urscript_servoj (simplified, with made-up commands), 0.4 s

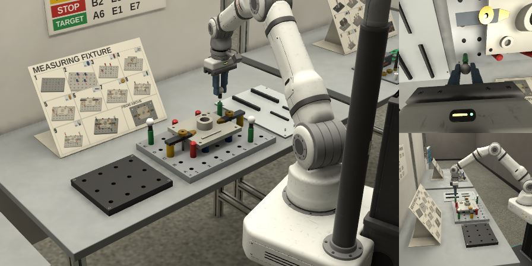R joints 35 42 81 0 57 -20, 575 -357 120, 0 1 -100, 25 97 1, 23. Torso joints 535. Camera -390 1185 949, 49 -72 -48, -83 -56 0
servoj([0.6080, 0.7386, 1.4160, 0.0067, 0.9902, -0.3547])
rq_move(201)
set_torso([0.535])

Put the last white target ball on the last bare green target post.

servoj([0.6081, 0.7490, 1.4205, 0.0064, 0.9754, -0.3548])
rq_move(254)
